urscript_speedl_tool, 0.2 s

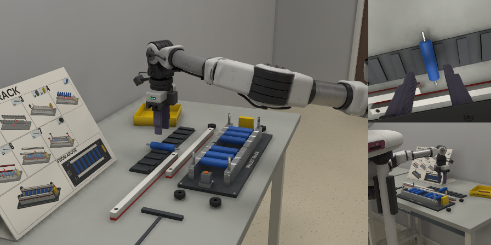R -68 457 1226, 0 100 0, 38 0 93, 40. Base. Camera 1354, 0 34 94, 100 1 0

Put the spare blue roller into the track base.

speedl(in_tool([0.000, -0.001, 0.056, 0.00, 0.00, 0.00]), a=5)
rq_move(171)
set_base([0.000, 0.000, 0.00])
